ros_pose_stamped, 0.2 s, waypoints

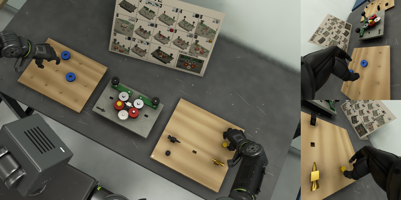R 531 -447 45, 2 2 -100, 71 71 2, 17, tips 12 19 104, 13 60 105, 6 37 62, -8 34 55, -17 33 50. L 449 276 148, 0 0 -100, -71 70 0, 28, tips 12 -12 104, 12 -67 105, 5 -37 62, -8 -34 55, -18 -33 50. Base. Camera 34 -251 1396, 35 10 -93, 46 -89 8
right_pose: {position: {x: 0.5312, y: -0.4473, z: 0.0451}, orientation: {x: 0.383, y: 0.924, z: 0.011, w: 0.004}}
right_gripper: {position: 0.0168}
right_thumb: {thumb_x: 0.0123, thumb_y: 0.0189, thumb_z: 0.1042}
right_index: {index_x: 0.0126, index_y: 0.0599, index_z: 0.1052}
right_middle: {middle_x: 0.0055, middle_y: 0.0365, middle_z: 0.0622}
right_ring: {ring_x: -0.0079, ring_y: 0.0335, ring_z: 0.0555}
right_little: {little_x: -0.0175, little_y: 0.0330, little_z: 0.0501}
left_pose: {position: {x: 0.4487, y: 0.2760, z: 0.1477}, orientation: {x: 0.385, y: -0.923, z: 0.001, w: 0.001}}
left_gripper: {position: 0.0276}
left_thumb: {thumb_x: 0.0124, thumb_y: -0.0115, thumb_z: 0.1044}
left_index: {index_x: 0.0125, index_y: -0.0670, index_z: 0.1054}
left_middle: {middle_x: 0.0052, middle_y: -0.0365, middle_z: 0.0622}
left_ring: {ring_x: -0.0083, ring_y: -0.0339, ring_z: 0.0552}
left_little: {little_x: -0.0179, little_y: -0.0328, little_z: 0.0499}
base: {forward: 0.0000, left: 0.0000, turn_left: 0.000}

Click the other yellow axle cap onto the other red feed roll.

right_pose: {position: {x: 0.5320, y: -0.4467, z: 0.0422}, orientation: {x: 0.383, y: 0.924, z: 0.010, w: 0.005}}
right_gripper: {position: 0.0172}
right_thumb: {thumb_x: 0.0124, thumb_y: 0.0188, thumb_z: 0.1042}
right_index: {index_x: 0.0125, index_y: 0.0604, index_z: 0.1056}
right_middle: {middle_x: 0.0052, middle_y: 0.0365, middle_z: 0.0616}
right_ring: {ring_x: -0.0080, ring_y: 0.0336, ring_z: 0.0549}
right_little: {little_x: -0.0177, little_y: 0.0330, little_z: 0.0496}
left_pose: {position: {x: 0.4487, y: 0.2758, z: 0.1476}, orientation: {x: 0.385, y: -0.923, z: 0.001, w: 0.001}}
left_gripper: {position: 0.0281}
left_thumb: {thumb_x: 0.0124, thumb_y: -0.0114, thumb_z: 0.1044}
left_index: {index_x: 0.0125, index_y: -0.0668, index_z: 0.1054}
left_middle: {middle_x: 0.0052, middle_y: -0.0365, middle_z: 0.0623}
left_ring: {ring_x: -0.0083, ring_y: -0.0338, ring_z: 0.0546}
left_little: {little_x: -0.0174, little_y: -0.0329, little_z: 0.0493}
base: {forward: 0.0001, left: 0.0000, turn_left: 0.000}
